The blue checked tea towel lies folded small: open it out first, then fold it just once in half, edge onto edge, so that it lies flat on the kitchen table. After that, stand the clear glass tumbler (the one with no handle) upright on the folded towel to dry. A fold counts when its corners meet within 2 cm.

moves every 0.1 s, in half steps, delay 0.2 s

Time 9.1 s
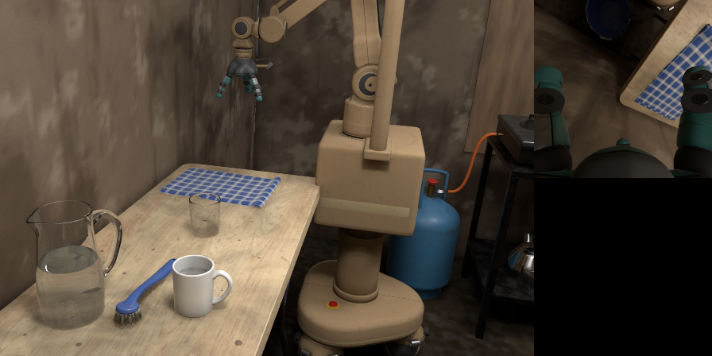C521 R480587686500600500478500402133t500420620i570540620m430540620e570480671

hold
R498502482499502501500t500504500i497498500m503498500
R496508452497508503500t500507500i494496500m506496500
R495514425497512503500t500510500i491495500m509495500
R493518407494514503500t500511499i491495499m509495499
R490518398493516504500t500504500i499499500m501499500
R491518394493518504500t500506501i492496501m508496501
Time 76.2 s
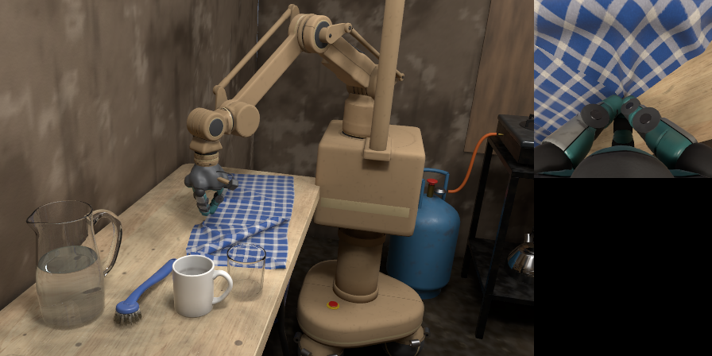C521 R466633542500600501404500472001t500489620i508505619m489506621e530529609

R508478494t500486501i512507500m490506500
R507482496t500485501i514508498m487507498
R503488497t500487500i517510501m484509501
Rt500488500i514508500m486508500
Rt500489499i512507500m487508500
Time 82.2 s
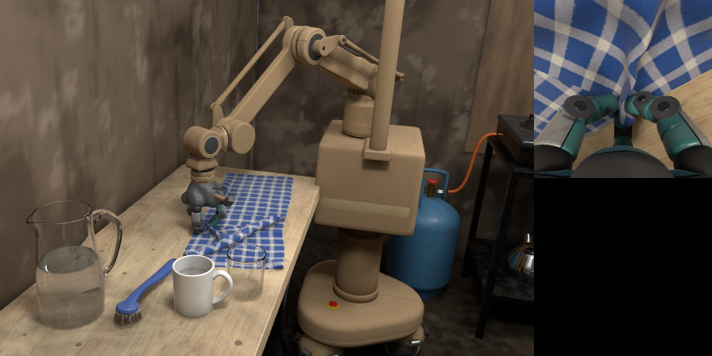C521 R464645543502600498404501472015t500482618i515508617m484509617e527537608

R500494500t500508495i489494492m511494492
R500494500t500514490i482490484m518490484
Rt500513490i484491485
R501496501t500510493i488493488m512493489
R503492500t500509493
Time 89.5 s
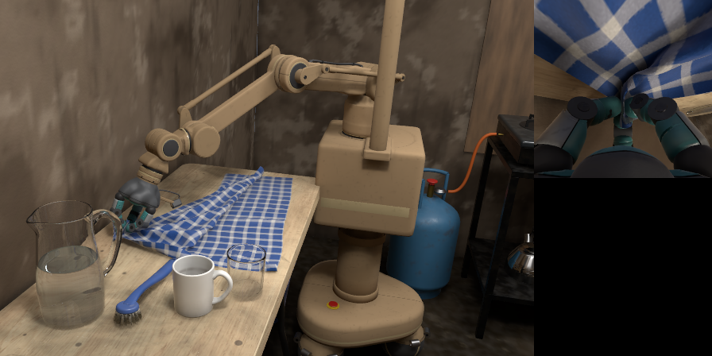C521 R419641528462587467507467406010t500483616i513507615m487508615e517557611

Ri504503501
hold
hold
hold
R503472503503498500500t500497500i503502500m497502500
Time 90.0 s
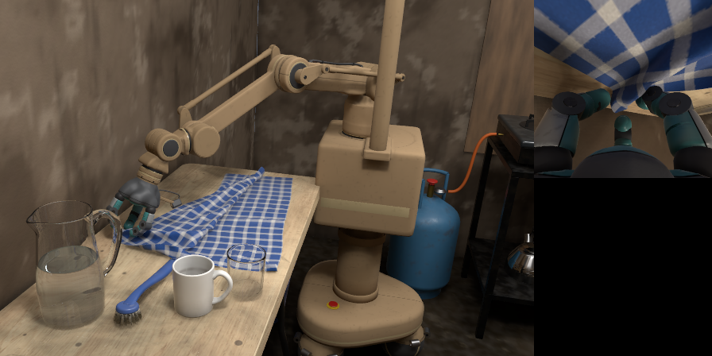C521 R419641528462587467507467406034t500472619i524514619m476514619e517557611

R507446507504494501500t500493500i506503500m494503500
R516436518506490500500t500490500i509505500m492505500
R525442532510488498500t500489500i510506500m490506500
R539462555514484497500t500491500i509505500m491505500
R552480576517478497500
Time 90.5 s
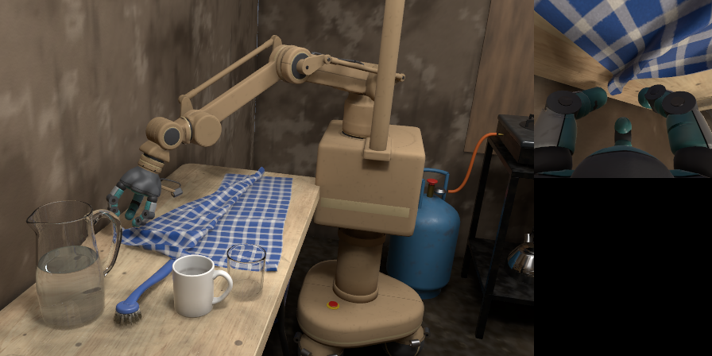C521 R420632530463587468511470405045t500467619i528516619m472516619e518549612

R559490588517476497500
R562492591518476495500
R562492591518476495500
R562494591517474494500
R562494591518474493500
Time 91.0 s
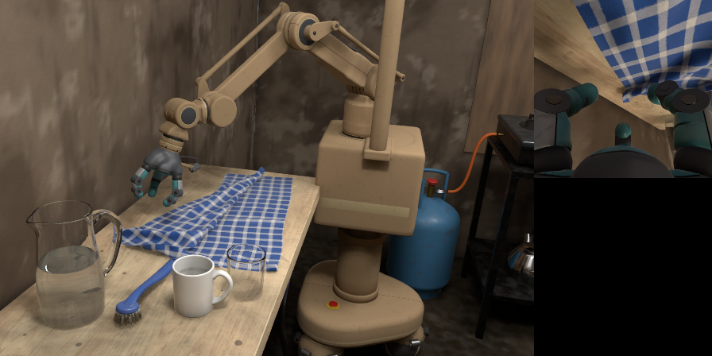C521 R435626551471593475530484406064t500458619i536521619m463521619e524523621

R561494592518474493500
R562494591515474493500
R562494591515474493500
R562494591514474491500
R562494591515474490500
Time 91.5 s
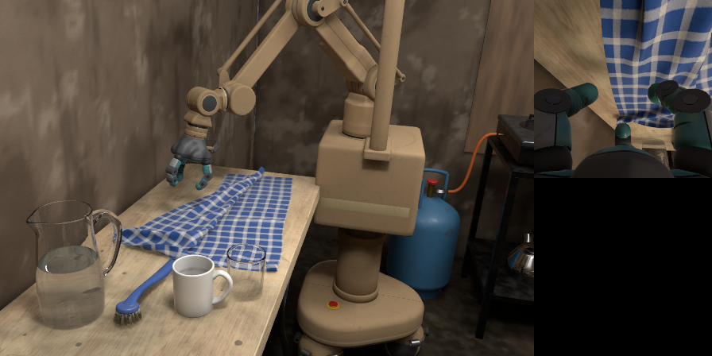C521 R451625575481597483551495414064t500458619i537521619m463521619e530509631

R561494592515472490500
R562494591514472491500
R561496590513474490500
R561496590513474490500
R559494588513474490500
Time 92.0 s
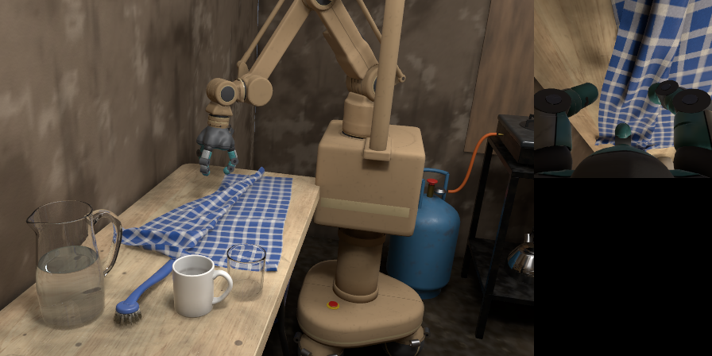C521 R468623598491599491570500428064t500458619i537521619m463521619e536499640

R556494583510474490500
R545496569508480491500
R530498549507486493500
R516498527
hold
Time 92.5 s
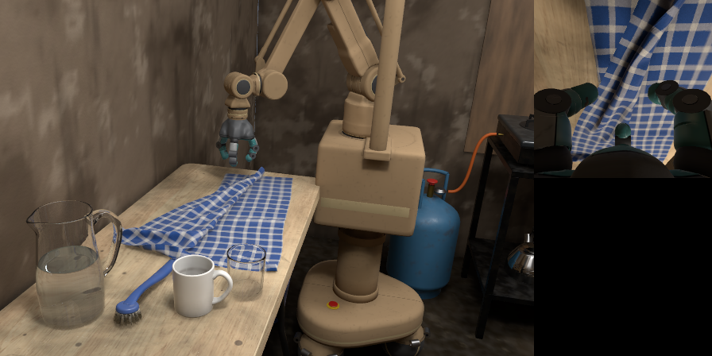C521 R481622617499600498582500443064t500458619i537521619m463521619e540494647

hold
hold
hold
R490520499501500501500
R479542496503502503500
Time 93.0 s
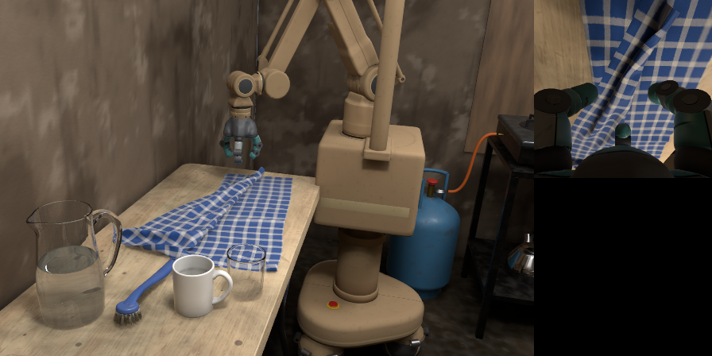C521 R483622621501600500584499446064t500458619i537521619m463521619e541494648

R469556495503504503500
R469560495501504504500
R476558499
R484552499501502501500
R494542500
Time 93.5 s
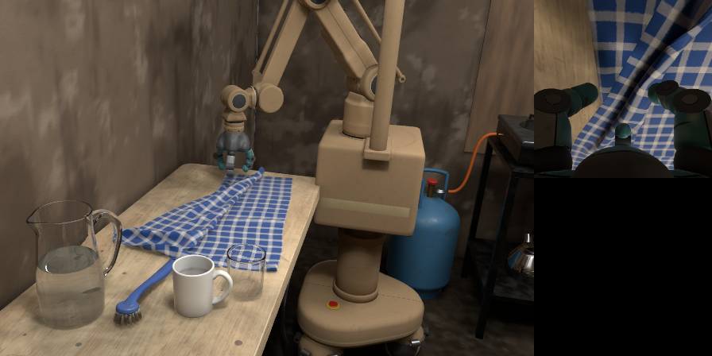C521 R476636620498600501583502444064t500458619i537521619m463521619e529504643

R499534499
R500518500
hold
hold
hold
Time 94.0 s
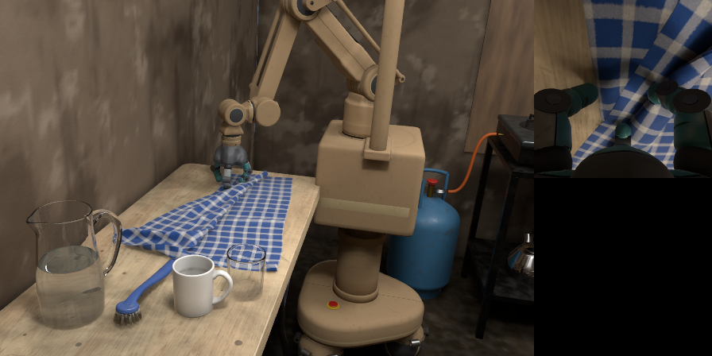C521 R475643620498600502582503443064t500458619i537521619m463521619e524509640

R500500500
R500502500
R500504500
R500504500
R500504500
R501504501
R500506500
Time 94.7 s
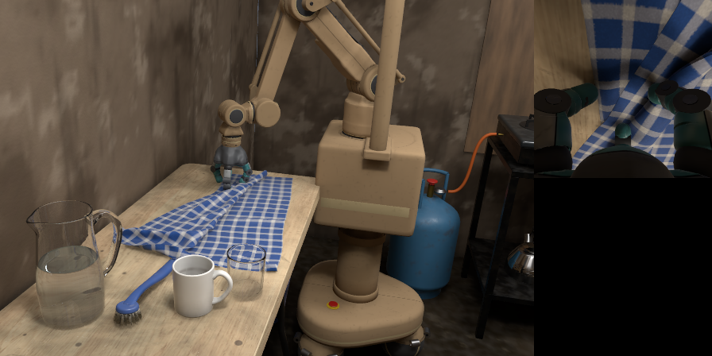C521 R475644620498600502582503443064t500458619i537521619m463521619e524510640

R500506500
R500500500m500500501
hold
Ri501500501
hold
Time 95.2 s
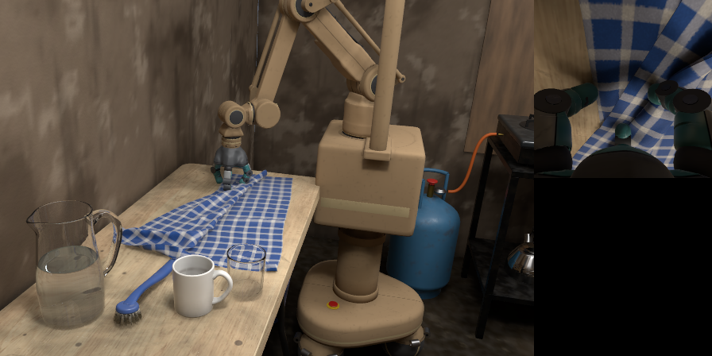C521 R475644620498600502582502443064t500458619i536521619m463521619e523510640

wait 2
R501500499m501500500
Rt500504500i497498500m504498500
R504502499t500507500i494496500m507496500
R504502499t500510500i491495500m509495500
R503500497t500511500i490494500m510494500
R503500497t500512500i489494500m511494500
Rt500511500i489494500m510494500
